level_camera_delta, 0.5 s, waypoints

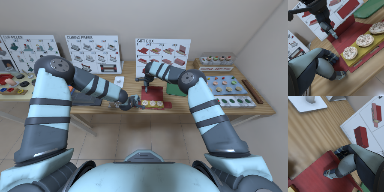R 14 575 483, -4 95 -31, -8 31 95, 60, tips 13 3 104, 18 75 106, 3 75 105, -11 76 102. L -42 590 354, 21 98 3, -4 4 -100, 40, tips 12 -13 105, 18 -65 105, 3 -65 105, -10 -65 102. Base. Head 0 54. Camera 606, 0 81 58, 100 0 0

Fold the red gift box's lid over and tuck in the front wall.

R498507488494500500499t500500500i500500500m500500500r500500500 L500509498497500500503t500500500i500500500m500495503r500496501 B500500500
